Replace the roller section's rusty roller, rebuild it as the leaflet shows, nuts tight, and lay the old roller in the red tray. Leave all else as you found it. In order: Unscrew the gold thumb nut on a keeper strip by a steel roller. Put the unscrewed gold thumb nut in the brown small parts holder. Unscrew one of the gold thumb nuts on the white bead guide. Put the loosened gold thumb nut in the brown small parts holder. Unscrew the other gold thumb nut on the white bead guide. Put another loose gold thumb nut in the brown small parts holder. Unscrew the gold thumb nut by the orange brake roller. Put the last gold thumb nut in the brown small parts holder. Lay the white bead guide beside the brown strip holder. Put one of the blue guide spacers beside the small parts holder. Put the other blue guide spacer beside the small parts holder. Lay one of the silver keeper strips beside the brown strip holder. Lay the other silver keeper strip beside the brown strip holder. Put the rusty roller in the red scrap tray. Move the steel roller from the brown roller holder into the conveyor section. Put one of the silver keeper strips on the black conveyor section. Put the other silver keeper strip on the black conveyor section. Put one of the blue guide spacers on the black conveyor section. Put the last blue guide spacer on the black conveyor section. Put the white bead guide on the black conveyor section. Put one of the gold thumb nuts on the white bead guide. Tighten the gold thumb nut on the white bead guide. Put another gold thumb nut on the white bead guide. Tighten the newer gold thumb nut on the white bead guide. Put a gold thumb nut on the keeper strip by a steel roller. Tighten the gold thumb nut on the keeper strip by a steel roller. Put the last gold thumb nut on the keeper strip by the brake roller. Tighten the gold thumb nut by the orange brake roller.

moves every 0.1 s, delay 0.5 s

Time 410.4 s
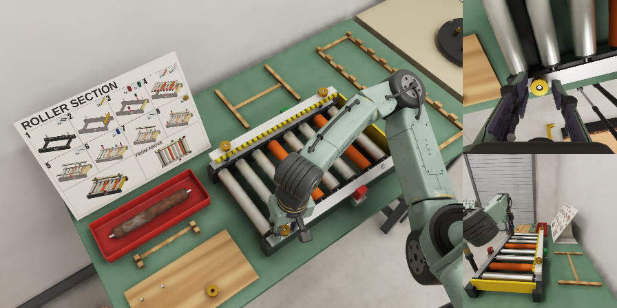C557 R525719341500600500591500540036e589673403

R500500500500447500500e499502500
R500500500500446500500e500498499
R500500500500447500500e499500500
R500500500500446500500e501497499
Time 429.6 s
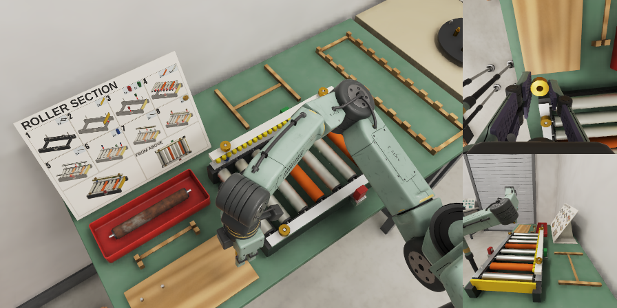C557 R502707325499600500451500587026e559667391

R539499526500477499500e554501506
R539499525500477499500e559496500
R540499525500476499500e560500497
R539500525500476499500e558503494
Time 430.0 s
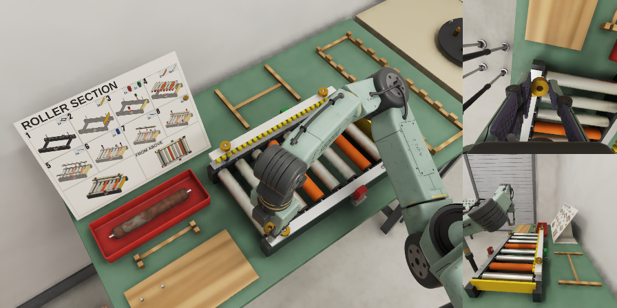C557 R518704337499600500427499569026e580666399

R539501526500476499500e561501488
R540501525500476499500e562499482
R540501524500476500500e560500477
R539500524500476500500e556501473
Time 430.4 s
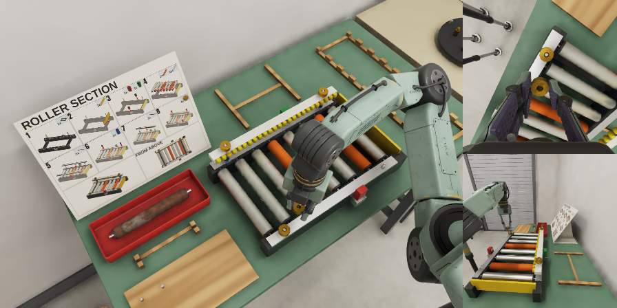C557 R535704349500600500408499540026e604667402

R539500525500476499500e553502469
R539500524501476499500e549502466
R541499525501476499500e546502462
R540499524500477499500e541502461
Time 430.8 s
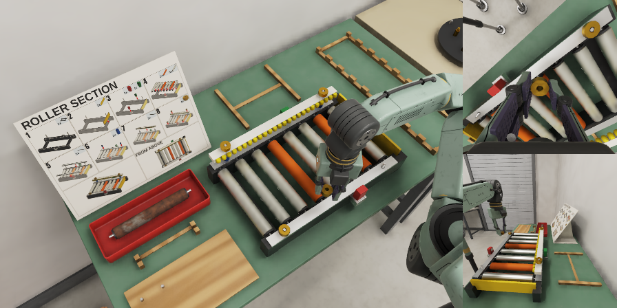C557 R552704360500600500400500504026e631668397

R540499525500476499500e536501460
R539501525500475500500e531500461
R532512521501476500500e524503468
R525522517501477499500e518514480
